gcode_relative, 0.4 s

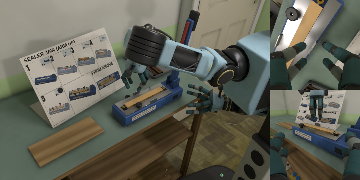R 206 196 93, 56 83 -2, 83 -56 1, 112, tips 19 -66 131, 19 66 131, -19 66 131, -19 -66 131. L 349 390 115, 0 0 -100, 69 73 0, 32, tips 18 24 131, 19 -24 131, -19 -24 131, -19 24 131. Base. Camera -430 750 757, 71 -33 -62, -39 -92 4

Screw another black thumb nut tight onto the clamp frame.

T1 G91 G1 X0.3 Y0.0 Z-0.1
T2 G91 G1 X18.8 Y3.0 Z-2.4 A0.0 B0.0 C13.6 S32.2
